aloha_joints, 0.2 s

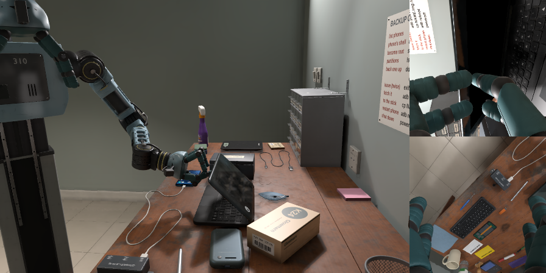R joints 116 -10 -107 32 -59 101 131, 551 18 409, 0 0 -100, 0 100 0, 112, tips 19 -66 131, 19 66 131, -19 66 131, -19 -66 131. L joints -18 37 -11 109 -50 -64 94, 465 461 113, 69 69 -21, -15 -15 -98, 0, tips 1 -1 133, 19 -13 105, -19 -13 106, -19 13 106. Torso joints 720. Camera 1145 -33 416, -80 56 -22, 58 81 -4
[-0.318, 0.651, -0.197, 1.906, -0.870, -1.123, 1.633, 0.00, 0.001, -0.001, 0.133, 0.019, -0.013, 0.105, -0.019, -0.013, 0.106, -0.019, 0.013, 0.106, 2.027, -0.179, -1.859, 0.557, -1.025, 1.765, 2.294, 1.00, 0.019, -0.066, 0.131, 0.019, 0.066, 0.131, -0.019, 0.066, 0.131, -0.019, -0.066, 0.131, 0.720]

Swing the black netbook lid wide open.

[-0.305, 0.672, -0.188, 1.916, -0.836, -1.126, 1.614, 0.00, 0.001, -0.001, 0.132, 0.019, -0.013, 0.106, -0.019, -0.013, 0.105, -0.019, 0.013, 0.106, 2.028, -0.179, -1.859, 0.558, -1.025, 1.765, 2.295, 1.00, 0.019, -0.066, 0.131, 0.019, 0.066, 0.131, -0.019, 0.066, 0.131, -0.019, -0.066, 0.131, 0.720]
